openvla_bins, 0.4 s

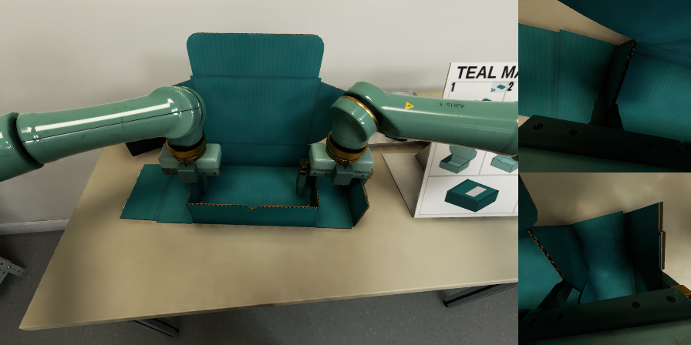R 150 39 535, -4 64 77, 100 5 1, 110. L -132 36 545, 0 64 77, 100 2 -2, 3. Base. Head 0 50. Camera 455, 0 -64 -77

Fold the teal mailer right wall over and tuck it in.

128 129 130 128 128 128 255 128 128 128 128 128 128 1 128 128 128 128 128
